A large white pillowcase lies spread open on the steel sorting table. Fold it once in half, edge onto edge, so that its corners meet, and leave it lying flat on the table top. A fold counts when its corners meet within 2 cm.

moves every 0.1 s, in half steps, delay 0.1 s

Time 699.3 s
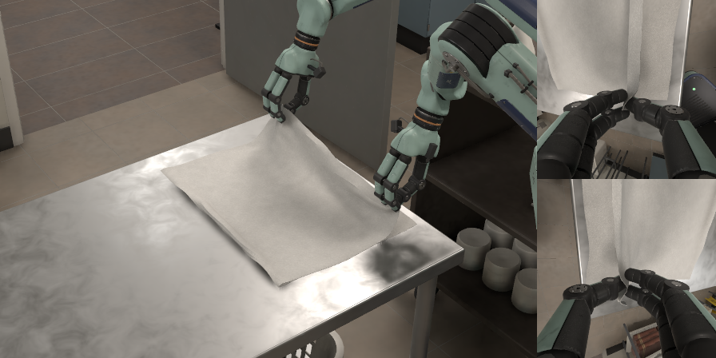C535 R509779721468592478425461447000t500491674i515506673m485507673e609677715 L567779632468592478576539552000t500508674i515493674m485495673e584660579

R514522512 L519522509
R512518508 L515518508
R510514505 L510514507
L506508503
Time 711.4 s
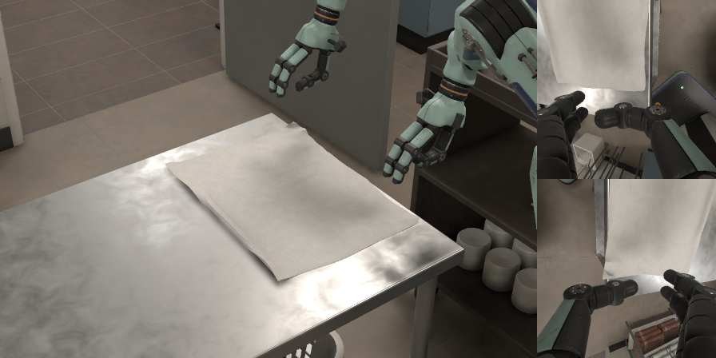C535 R520766732468592477425461447040t500510655i515573678m485573678e619669718 L580766642468592478575539553028t500472635i515422678m485421678e593654583

Rt500513492i500506500m500506500 Lt500500497
Rt500512492
Rt500510492 Lt500500499
Rt500506494 Lt500501497
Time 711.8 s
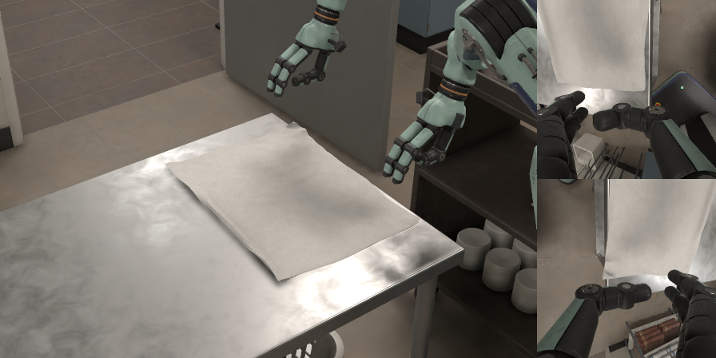C535 R520766732468592477425461447030t500525645i515578678m485578678e619669718 L580766642468592478575539553028t500472632i515422678m485421678e593654583

R500500497500502500500t500503495 L499500499
R496502487500508497500t500501496 L487502498501500499500t500501497
R493504471502514496500t500500497 L475504496503500497500
R485508454505522493500t500499497 L461508493505500493500
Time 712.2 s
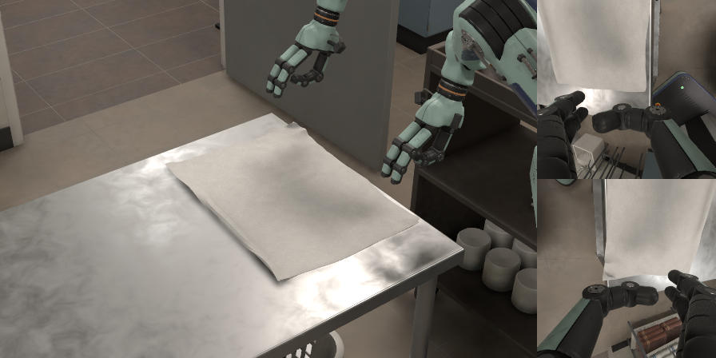C535 R519766729469593479421462451028t500528639i515578678m485578678e618667716 L578767641469593478576538553029t500473629i515422678m485421678e592654582

R482512446505528490500 L451510491506500492500
R478512441503532489500t500499498 L445512491506500492500t500500501
R478514444503532489500t500500497 L442514494507500490500
R480514443505532490500t500500496 L444514495507500490500t500499502
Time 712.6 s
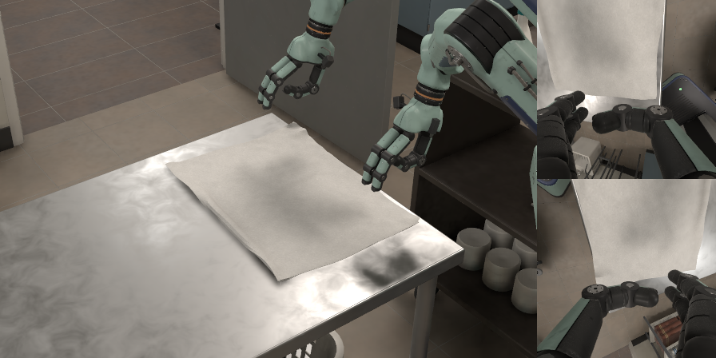C535 R515769717472595488410470469028t500528636i515578678m485578678e612663706 L567769640476595482578530555029t500473629i515422678m485421678e584658576

R478514441505534490500t500501496 L442512494507500493500t500499502
R480512440503534492500 L444512492507500493500t500499503e466528466
R481512441503532492500t500500498 L445514491509500492500t500499502
R481516444503528492500t500499497 L448518491506500492500t500500498
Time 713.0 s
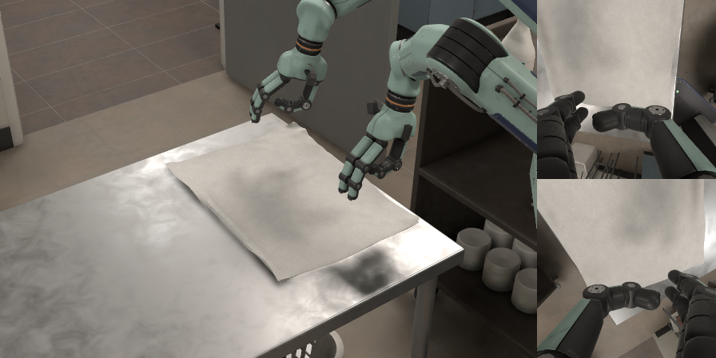C535 R511772705476597496403476491028t500528632i515578678m485578678e604662693 L555772639482597487580522556028t500472632i515422678m485421678e577664569

R478520447503522492500 L451522488505500493500t500501497
R473528454503514494500t500499497 L452526484504500496500
R469534458503508497500 L450532478
R466536455 L449536474
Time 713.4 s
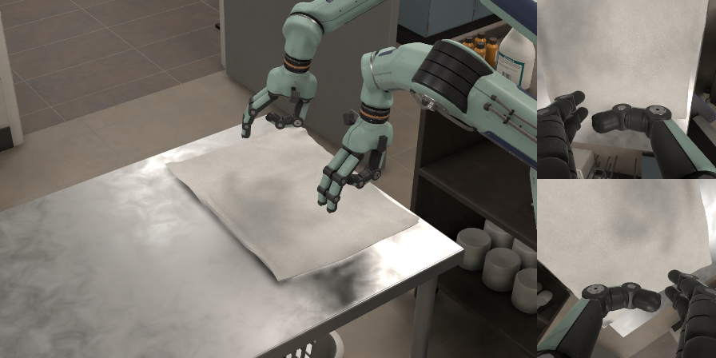C535 R505778695481598501402481503029t500527629i515578678m485578678e596667683 L544778636485598490580518557029t500473629i515422678m485421678e572670565

R466536455 L447538473t500500501
R466536460t500500501 L450538473
R467538462499500501500 L453536476t500499502
R473538471t500501502 L464534482t500499502
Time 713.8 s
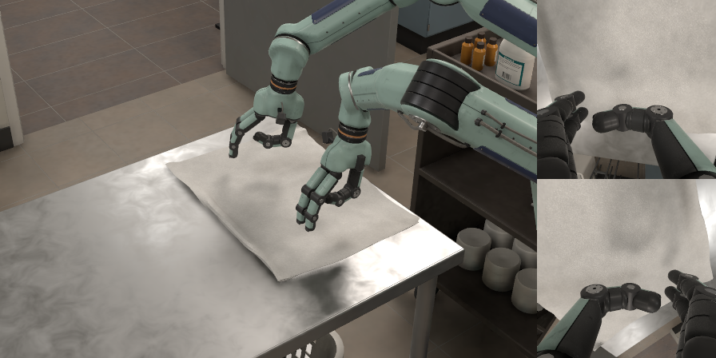C535 R498786686481598501402481503029t500527629i515578678m485578678e589675678 L534786630485598490581518557029t500473630i515422678m485421678e568677562

R482536481t500501502 L474532486
R490530490t500501503 L488530492t500501498
R496524496t500500501 L493526495
R499518499t500499498 L496518498t500501497
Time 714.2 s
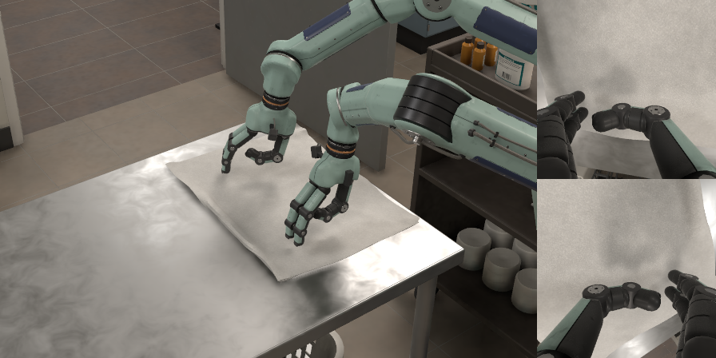C535 R495792684481598501402481503028t500528632i515578678m485578678e586680676 L530792628485598490581518557028t500472630i515422678m485421678e566681561

R499514499 L499514499
R500514500t500499497 L501512499
R500514500 L501512499
R500510500 L499510499t500500501
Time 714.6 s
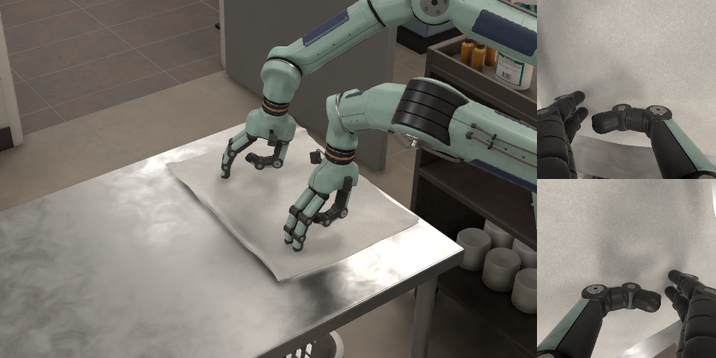C535 R495796684481598501402481503029t500527629i515578678m485578678e585683676 L530795628485598490580518557029t500473628i515422678m485421678e565683561

R500506500 L499508499t500500502
R500506500t500500501
Rt500501502 Lt500499503
Rt500501502 Lt500499503m500501500
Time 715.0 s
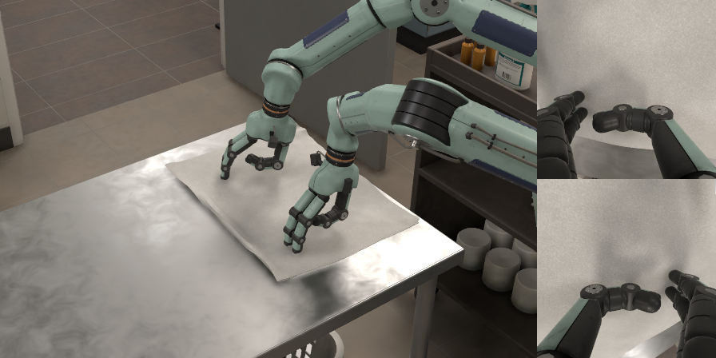C535 R495796684479598501402479503029t500527629i515579678m485579678e585683676 L530796628484598489580519557029t500473631i515421678m485421678e565684562

Rt500501502 Lt500499502
Rt500501503 Lt500500498
R496504498t500500503 L497504497t500501497
R490504495 L495504494t500501497
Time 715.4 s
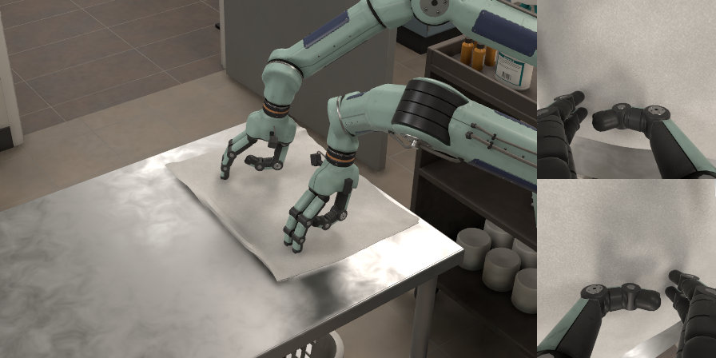C535 R495796684479598501402479503028t500528633i515579678m485579678e585683676 L529796628484598489580519556029t500472631i515421678m485421678e565684562

R486504491t500499497 L490504493
R484504485t500499497 L486504491
R481504485 L485504490t500500501
R479504484t500499498 L483504488
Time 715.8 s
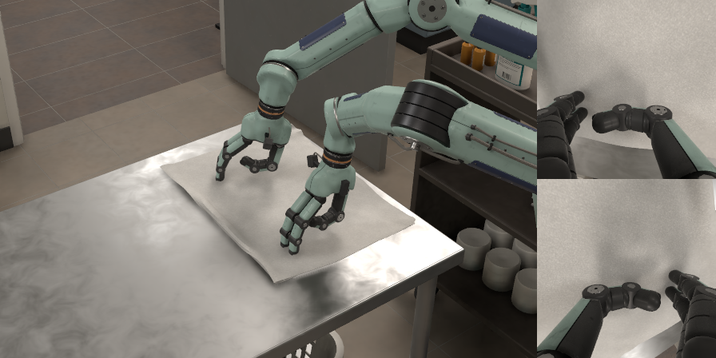C535 R491796681479598501402479503029t500527630i515579678m485579678e583686674 L527796626484598489580519557029t500473629i515421678m485421678e564684561

R479504484 L483504488t500499502
R479502484t500500499 L483504488t500499502
R479504486t500501500 L483504488t500499503
R478504485t500501501 L483502488t500500501
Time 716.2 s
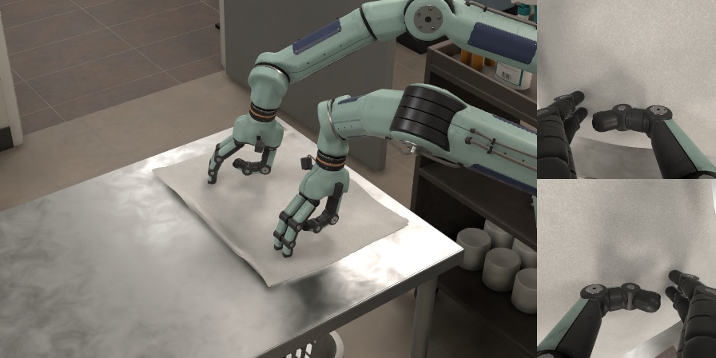C535 R487796679480598501402480504030t500527629i515579678m485579678e582689672 L524796624484598489580519556029t500472632i515421678m485421678e564685559

R481504485t500501502 L483502488t500501498
R485504484t500500504 L486504488
R488506487t500500505 L489504491t500501497
R490506490t500500503 L490504493
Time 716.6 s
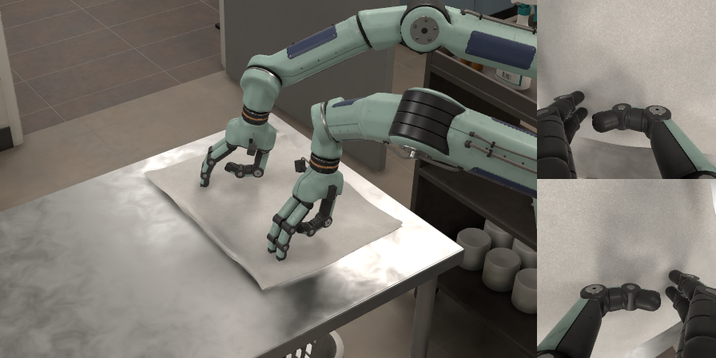C535 R483796675480598501402479503029t500528633i515579678m485579678e579695669 L521796622484598489580519557029t500473630i515421678m485421678e563686557

Rt500500497
R499506499t500499497 Lt500500501
hold
Rt500499497 Lt500499502
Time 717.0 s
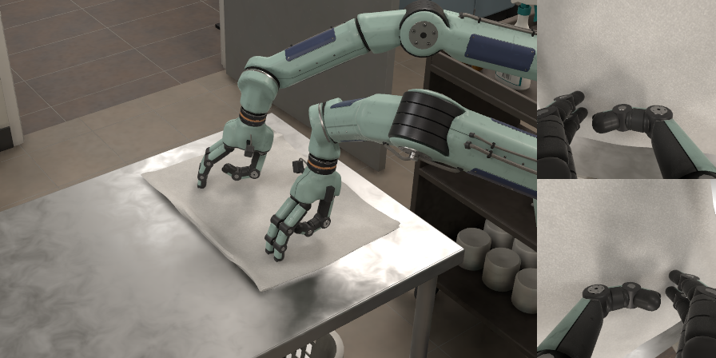C535 R482796675479598501402479503030t500527631i515580678m485580678e579696669 L520796621484598489580519556029t500472630i515421678m485421678e563686557

R503504500t500500498 Lt500499502
R503496500t500500499 L501494499t500499503
R503486500 L501484499e499498487
R503472503502500496500t500500501 L503468500502500496500t500501498
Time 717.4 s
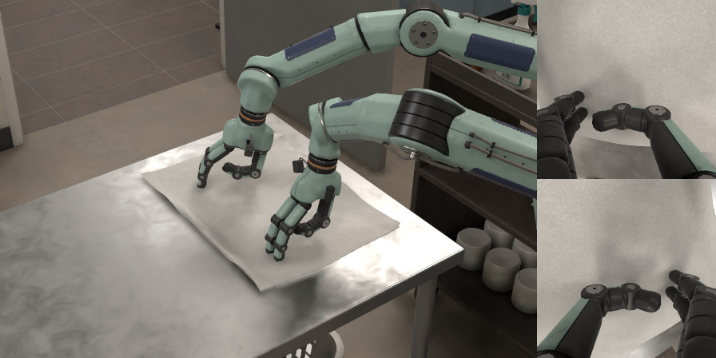C535 R482796675480598501402480503029t500527629i515579678m485579678e579696669 L520795621484598489580519556028t500472633i515421678m485421678e563685557

R505460509t500501502 L508456500
R516462520t500501503 L523444501t500501497
R530468535499500499500 L538436503
R545470548t500500499 L552430503
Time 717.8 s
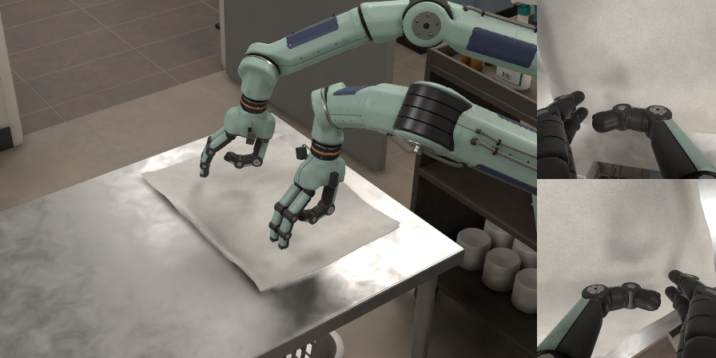C535 R485789678481598501402481503028t500528632i515579678m485579678e581691669 L523785621486598490580517557029t500472630i515421678m485421678e565681554

R553470557t500499497 L564430501t500500501
R557474564 L571432497t500500502
R558482569 L572432496t500500501
R560492567t500500501 L577434497t500500498
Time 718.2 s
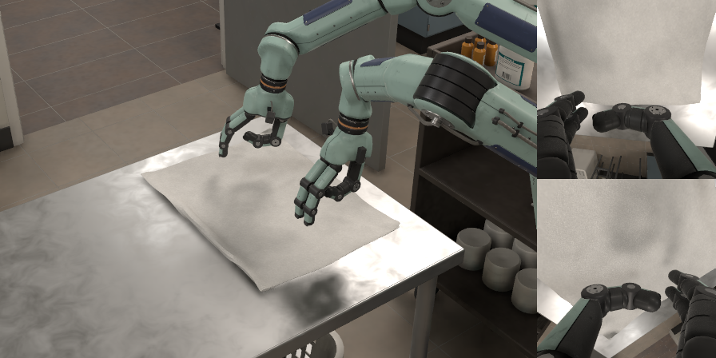C535 R497783692481598501402481503029t500528629i515579678m485579678e590675681 L538769621485598490580518557029t500473631i515421678m485421678e573663550

R563500562 L581438499t500501497
R561506558t500501502 L589444502
R559510557t500501502 L596450504
R557512556 L593456506e537458496
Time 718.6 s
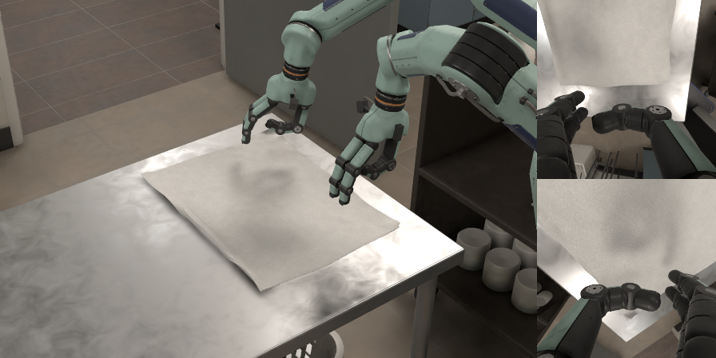C535 R509783703481598501402481503029t500528631i515579678m485579678e596670687 L554758620485598490580518557030t500473628i515421678m485421678e580654548

R555512550t500499498 L588460506t500499500
R542510540 L572466504t500499501
R530508529 L555474504t500499502
R515504516t500500499 L528486501t500499503
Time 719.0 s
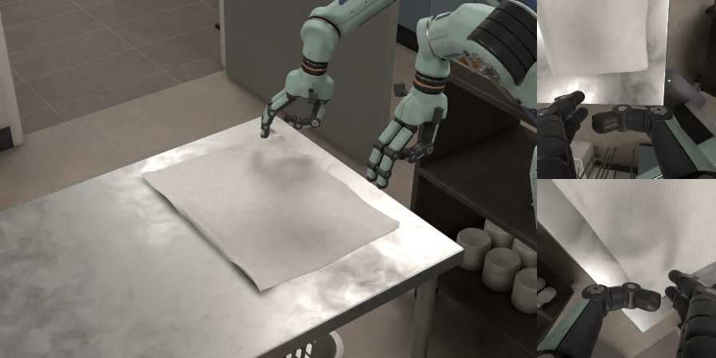C535 R519786713481598501402481503029t500527630i515579678m485579678e602666695 L571750621485598490580518557029t500472629i515421678m485421678e589645548

R504502504 L508496500500500497500t500499504
hold
Rt500500501 Lt500501498
R501500501t500500502 Lt500501498
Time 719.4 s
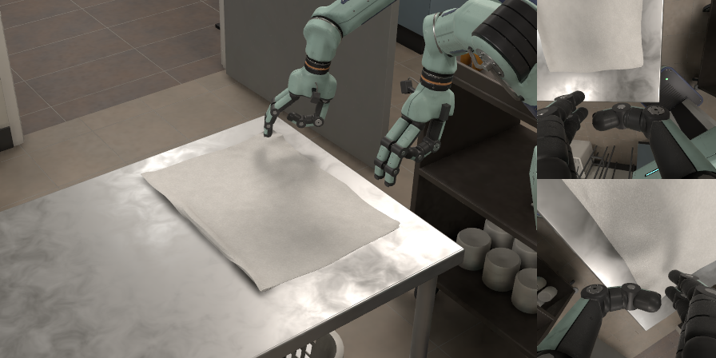C535 R520786714481598501402481503029t500528629i515579678m485579678e603665696 L574749621486599490581517557028t500472632i515421678m485421678e590644547

R503508506t500500502 Lt500501498
R502516511 Lt500501498
R501522516t500500498
R504526519t500499497 Lt500500499
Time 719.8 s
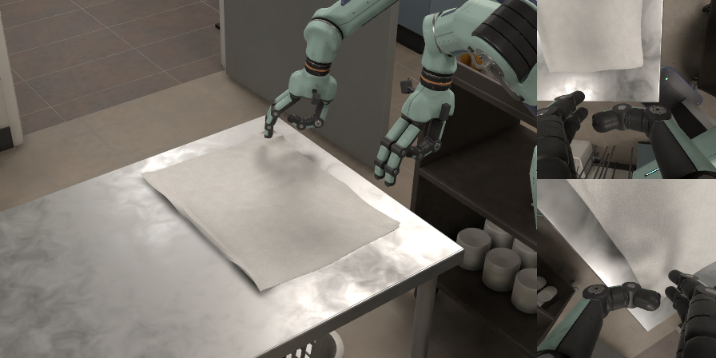C535 R521788716481598501402481503029t500528631i515579678m485579678e603667697 L574749622486599490581517557029t500473630i515421678m485421678e590644547

R504526519500500503500 Lt500500501
R504520519 Lt500499502
R504512519 Lt500499502
R502506517 L500500500t500499502
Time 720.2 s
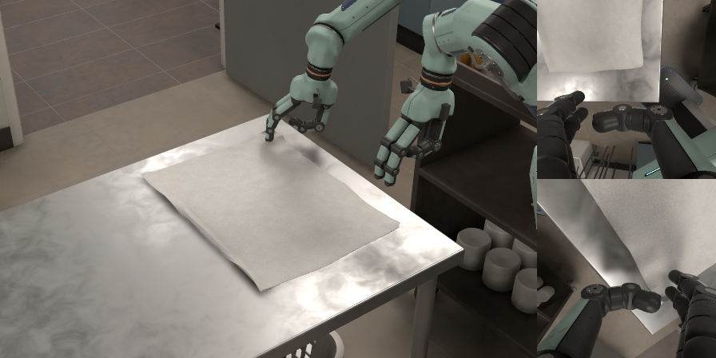C535 R521793721480598501402480503030t500527628i515579678m485579678e602670700 L574749622486599490581517557029t500472631i515421678m485421678e590644547

R501502518t500501501
R499500517t500501502 Lt500501498
R501502516t500501503
R501502513t500501504 Lt500501497
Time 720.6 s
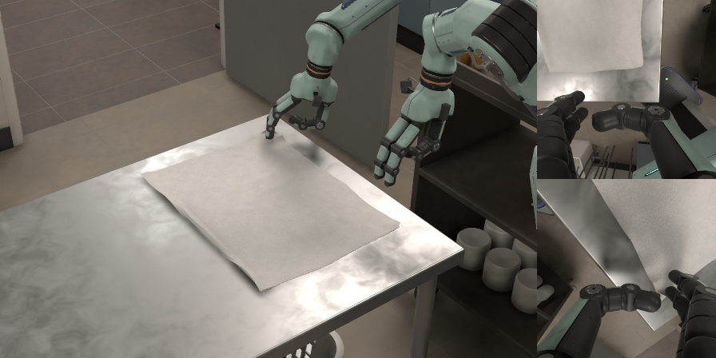C535 R521794724480598501402480503029t500528630i515579678m485579678e602672702 L574749622486599490581517557029t500472630i515421678m485421678e590644548

R500502511t500501505
R497504508t500500503
R498506507t500499497 Lt500500501
R500506506t500498498
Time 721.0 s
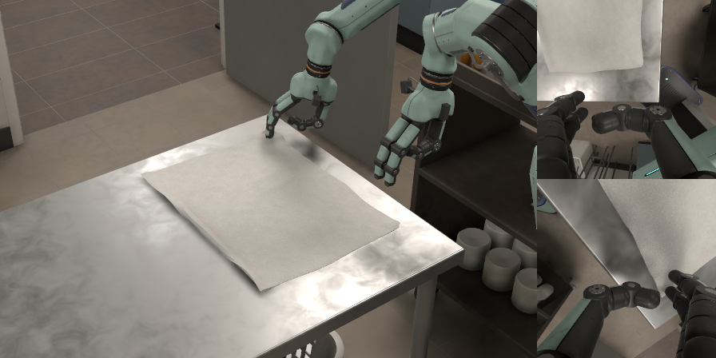C535 R521794726480598501402480503028t500528635i515579678m485579678e602673703 L574749622486599490581517557029t500473628i515421678m485421678e590644548

R501506504t500499498 Lt500500502
R500508503t500499497 Lt500499502
R500510500t500500497 Lt500499503
R499510499t500500498 Lt500499501
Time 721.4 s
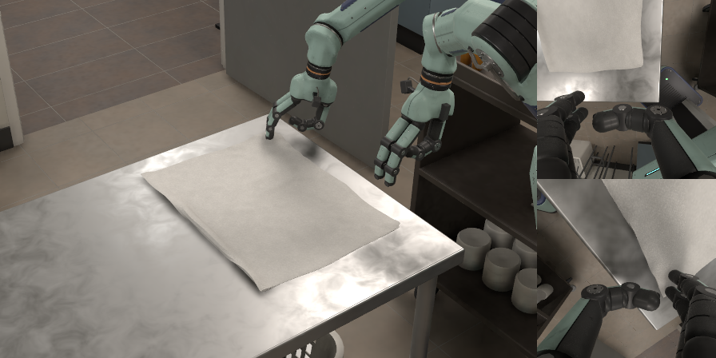C535 R521796727480598501402480503030t500527630i515579678m485579678e602674703 L574749622486599490581517557028t500472631i515421678m485421678e590644548

R501510499 Lt500501497
R504512499t500501501 Lt500501498
Rt500501502 Lt500501497
Rt500501503
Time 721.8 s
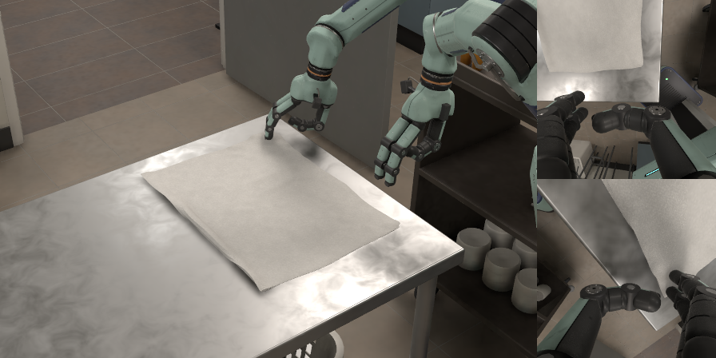C535 R521797727478598501402478503030t500528630i515580677m485581677e602674704 L574749622486599490581517557029t500473629i515421678m485421678e590644548

Rt500500504 Lt500500499
Rt500500505
Lt500500501
Rt500500499 Lt500500502
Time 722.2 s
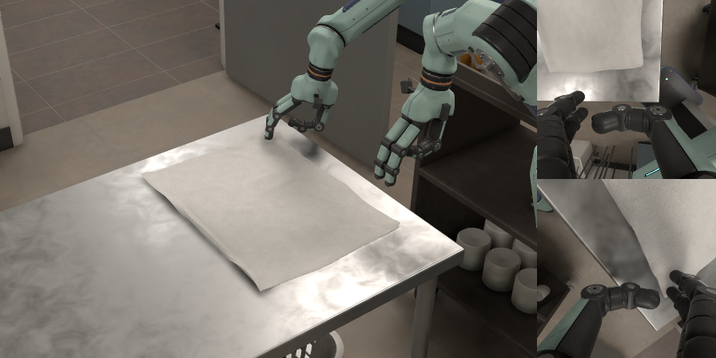C535 R521797727478598501402478503030t500528636i515580677m485581677e602674704 L574749622486599490581517557029t500472629i515421678m485421678e590644548

Lt500500502
Rt500500499 Lt500499503
Rt500500499 Lt500500501
Rt500499497 Lt500500498
Rt500499498 Lt500501497
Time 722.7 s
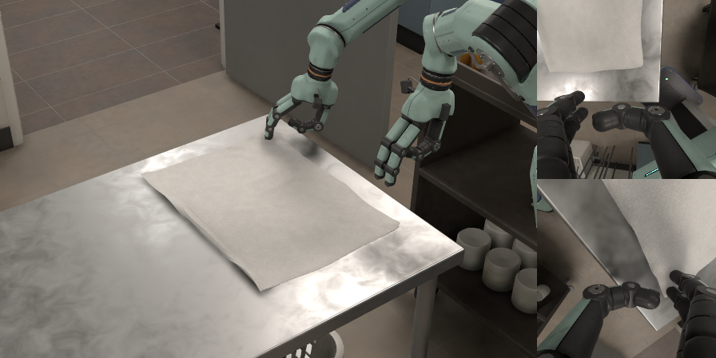C535 R521797727478598501402478503030t500528633i515580677m485581677e602674704 L574749622486599490581517557029t500472631i515421678m485421678e590644548

Rt500499498 Lt500501497
Rt500500498
hold
Rt500500499 Lt500500501
Rt500500502
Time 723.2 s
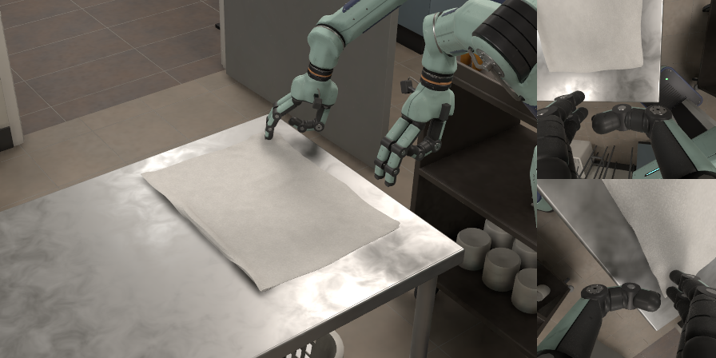C535 R521797727478598501402478503030t500528630i515580677m485581677e602674704 L574749622486599490581517557029t500473628i515421678m485421678e590644548

Rt500501503 Lt500499502
Rt500501505 Lt500499502
Rt500501505 Lt500499503
Rt500500505 Lt500499503
Rt500500502 Lt500500501
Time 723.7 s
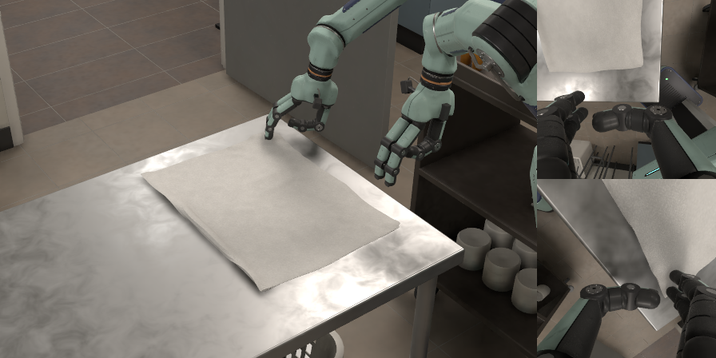C535 R521797727478598501402478503030t500529636i515580677m485581677e602674704 L574749622486599490581517557028t500472632i515421678m485421678e590644548

Rt500500498 Lt500501497
Lt500501498
Rt500500497 Lt500501497
Rt500499498
Rt500498498 Lt500500499
Rt500498498
Rt500499497 Lt500500501
Rt500500497 Lt500500502
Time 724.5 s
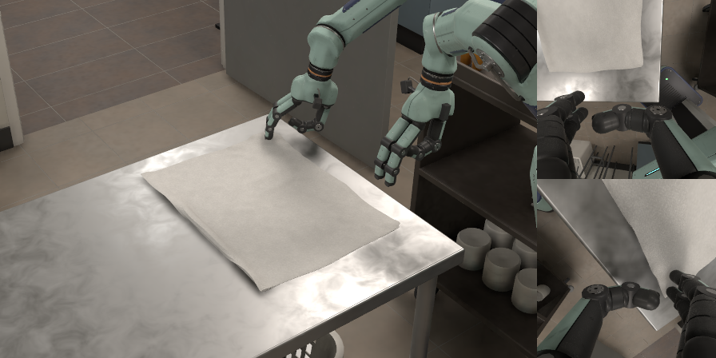C535 R521797727478598501402478503031t500527632i515580677m485581677e602674704 L574749622486599490581517557029t500472629i515421678m485421678e590644548

hold
Rt500501501
Rt500501503 Lt500500498
Rt500501505 Lt500501497
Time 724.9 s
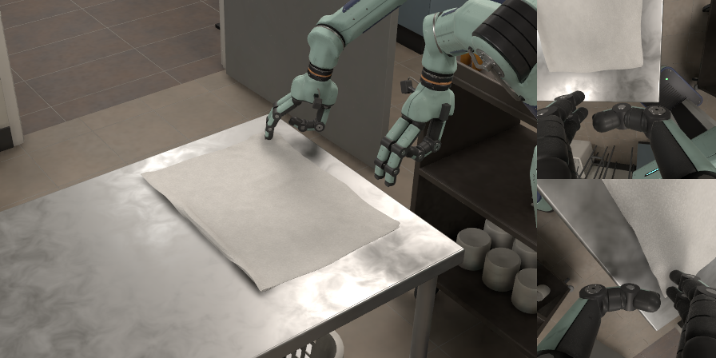C535 R521797727478598501402478503031t500528630i515580677m485581677e602674704 L574749622486599490581517557029t500473631i515421678m485421678e590644548

Rt500501505
hold
hold
Rt500500501 Lt500499501
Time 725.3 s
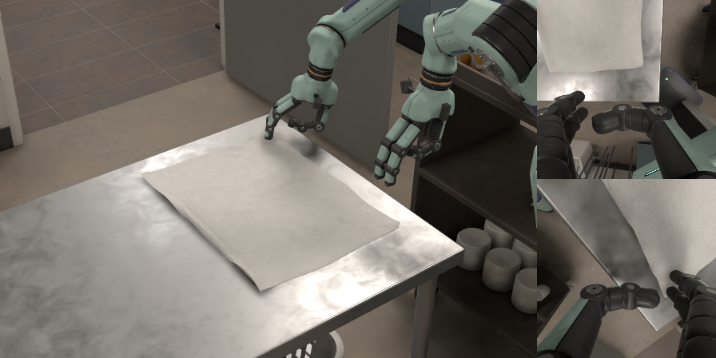C535 R521797727478598501402478503030t500529636i515580677m485581677e602674704 L574749622486599490581517557030t500473628i515421678m485421678e590644548

Rt500500498 Lt500499502
Rt500500497 Lt500499503
Lt500499503
Rt500500498 Lt500499504
Rt500499498
Rt500498498 Lt500501498
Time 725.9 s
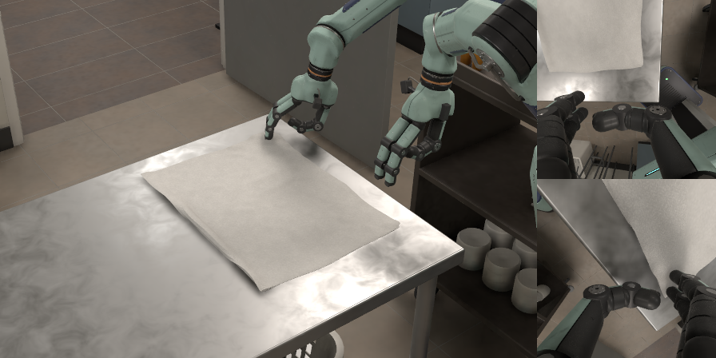C535 R521797727478598501402478503030t500528633i515580677m485581677e602674704 L574749622486599490581517557028t500472633i515421678m485421678e590644548

Rt500498498 Lt500501498
Rt500499497 Lt500501498
Lt500501498
Rt500501499 Lt500500498
Rt500501502 Lt500500499
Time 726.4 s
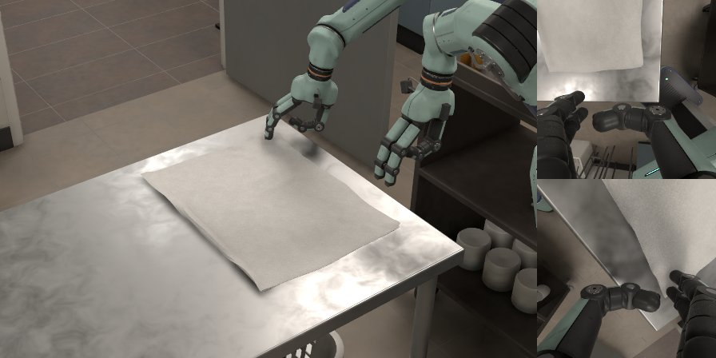C535 R521797727478598501402478503031t500527629i515580677m485581677e602674704 L574749622486599490581517557029t500473630i515421678m485421678e590644548

Rt500501504
Rt500501505 Lt500500501
Rt500501505 Lt500500502
Lt500500501
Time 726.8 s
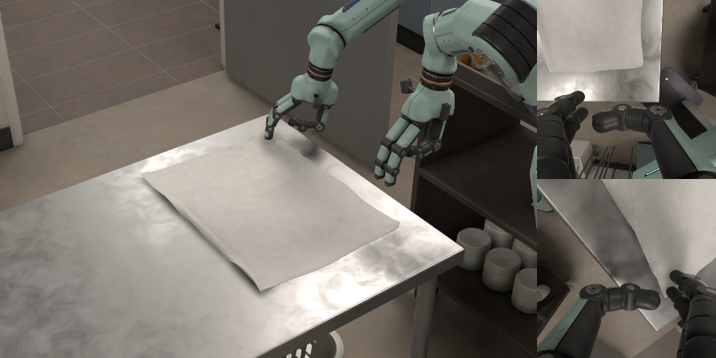C535 R521797727478598501402478503030t500529634i515580677m485581677e602674704 L574749622486599490581517557029t500473630i515421678m485421678e590644548

Rt500500503 Lt500500498
Lt500501497
Rt500500497
Rt500500497
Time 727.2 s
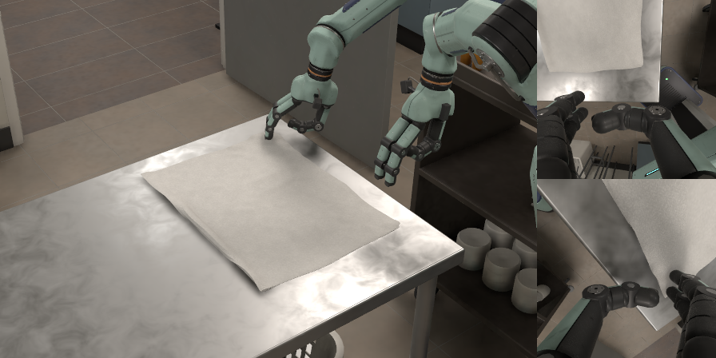C535 R521797727478598501402478503030t500529636i515580677m485581677e602674704 L574749622486599490581517557030t500473628i515421678m485421678e590644548

Rt500500497
Rt500500499 Lt500499501
Rt500500498
Rt500499498 Lt500499502
Rt500498498 Lt500499503
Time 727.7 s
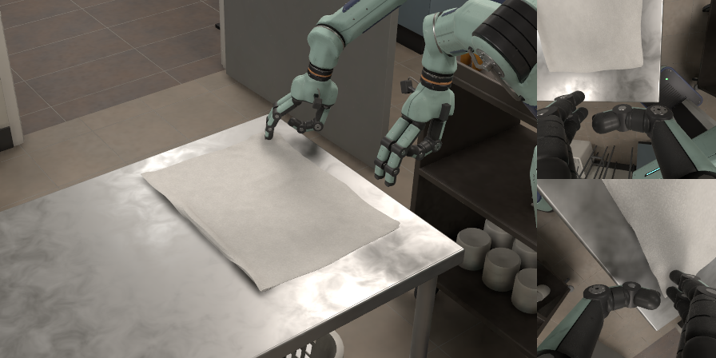C535 R521797727478598501402478503030t500528632i515580677m485581677e602674704 L574749622486599490581517557029t500472629i515421678m485421678e590644548

Rt500498498 Lt500499504
Rt500499497
Rt500500498 Lt500501498
Lt500502498
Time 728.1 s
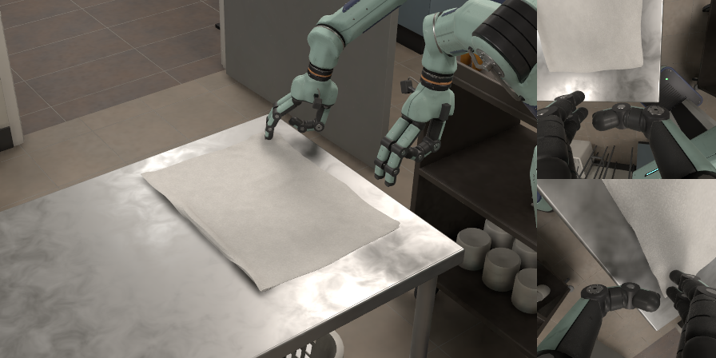C535 R521797727478598501402478503031t500527629i515580677m485581677e602674704 L574749622486599490581517557028t500471633i515421678m485421678e590644548

Rt500501502 Lt500501498
Rt500501504 Lt500501498
Rt500501505 Lt500500498
Rt500501505 Lt500500499
hold
Lt500499501
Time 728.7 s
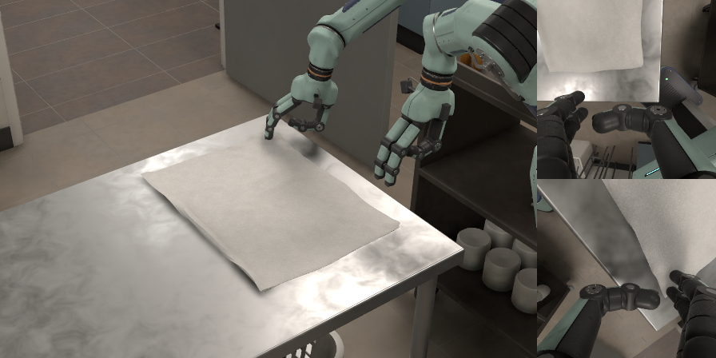C535 R521797727478598501402478503030t500528635i515580677m485581677e602674704 L574749622486599490581517557029t500473629i515421678m485421678e590644548

Rt500500501 Lt500499502
Rt500500498 Lt500499503
Rt500500497 Lt500500502
Lt500501498
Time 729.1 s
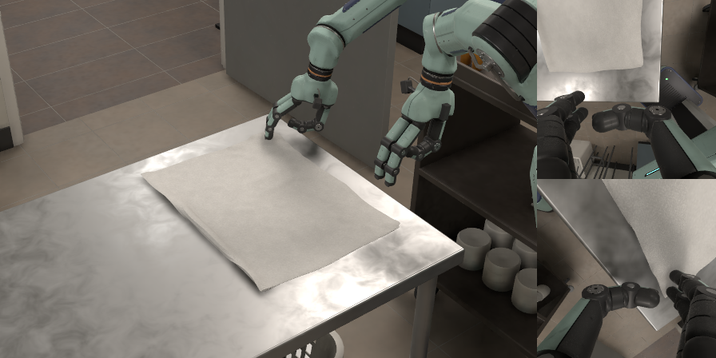C535 R521797727478598501402478503029t500529635i515580677m485581677e602674704 L574749622486599490581517557028t500472632i515421678m485421678e590644548

R503506500t500500498
R503502500500498494500t500499498 Lt500501497
R503498500t500498498
R501492499500500494500t500498498
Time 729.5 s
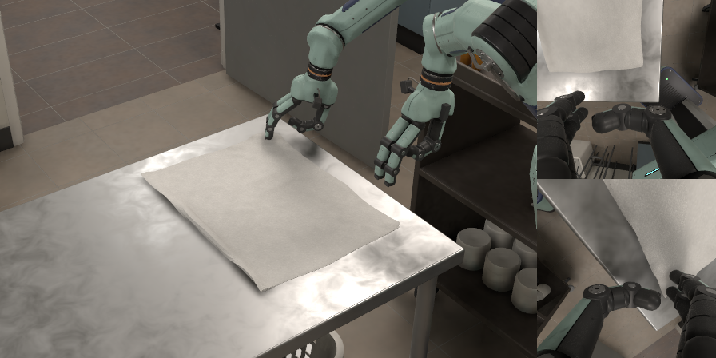C535 R521796727479598501402479502030t500528631i515580678m485581678e602674704 L574749622486599490581517557029t500473629i515421678m485421678e590644548

R502486496500500494500t500499497 Lt500500501
R502482493t500500498
R503478489500500497500 Lt500499502
R506474483t500501501 Lt500499502
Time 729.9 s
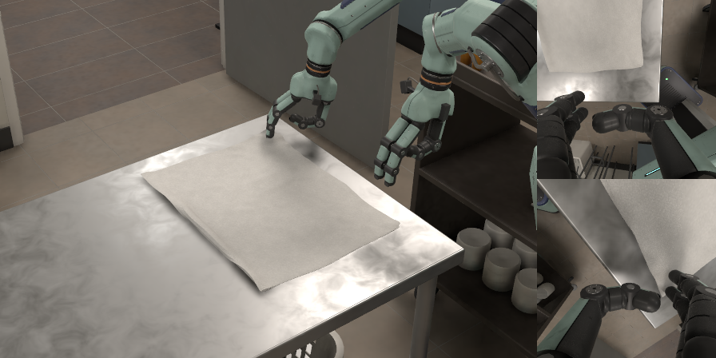C535 R522793726482598501402482503030t500527629i515579678m485579678e602672702 L574749622486599490581517557029t500472630i515421678m485421678e590644548

R507470478t500501503 Lt500499503
R508468476t500501504 Lt500500502
R505470479t500501505 Lt500501498
R505478485
